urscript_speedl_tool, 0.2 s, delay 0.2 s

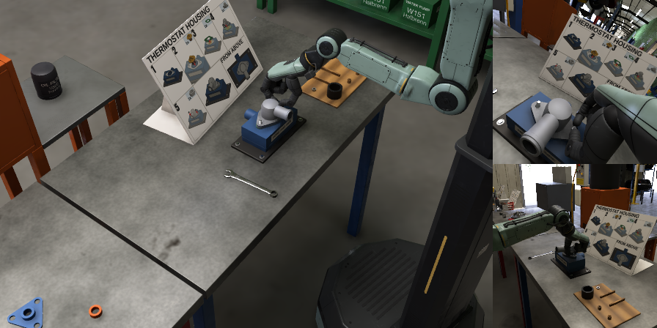R 80 1190 1384, -9 98 -15, -87 -1 49, 0, tips 22 41 128, 24 68 131, 8 53 78, -13 51 69. Camera 1276, -1 72 69, 100 1 0

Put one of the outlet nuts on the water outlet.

speedl(in_tool([0.003, 0.008, 0.002, 0.00, 0.00, 0.00]), a=5)
rq_move(255)
set_thumb([0.000, 0.000, 0.000])
set_index([0.000, 0.000, 0.000])
set_middle([0.000, 0.000, 0.000])
set_ring([0.000, 0.000, 0.000])
